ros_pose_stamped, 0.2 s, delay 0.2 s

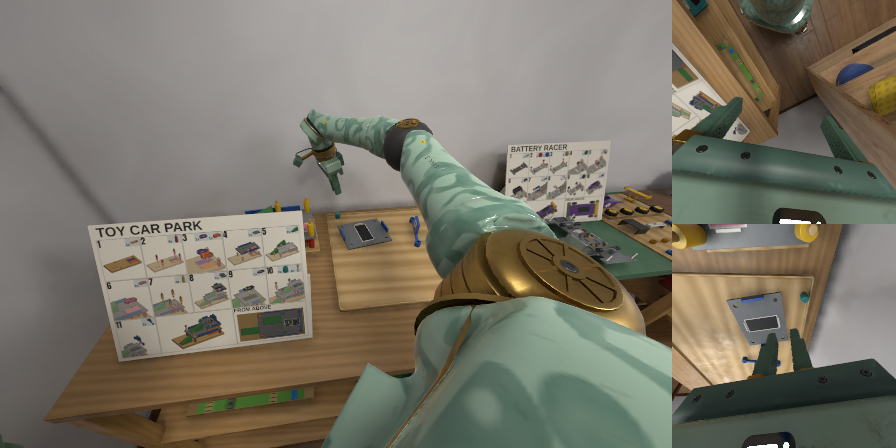R 528 -601 171, -15 -23 -96, 84 -54 0, 18. L 386 139 263, -1 -1 -100, -1 100 -1, 110. Base. Head -54 39. Camera 142 -69 543, 46 -63 -62, -81 -59 0
right_pose: {position: {x: 0.5281, y: -0.6010, z: 0.1706}, orientation: {x: 0.868, y: 0.477, z: -0.120, w: 0.064}}
right_gripper: {position: 0.0185}
left_pose: {position: {x: 0.3861, y: 0.1387, z: 0.2632}, orientation: {x: 0.004, y: -1.000, z: 0.003, w: 0.003}}
left_gripper: {position: 0.1100}
base: {forward: 0.0000, left: 0.0000, turn_left: 0.000}
head: {pan: -0.941, tilt: 0.672}

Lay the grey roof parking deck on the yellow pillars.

right_pose: {position: {x: 0.5286, y: -0.6014, z: 0.1699}, orientation: {x: 0.868, y: 0.477, z: -0.120, w: 0.064}}
left_pose: {position: {x: 0.3867, y: 0.1382, z: 0.2630}, orientation: {x: 0.004, y: -1.000, z: 0.003, w: 0.003}}
base: {forward: -0.0616, left: -0.0603, turn_left: 0.059}
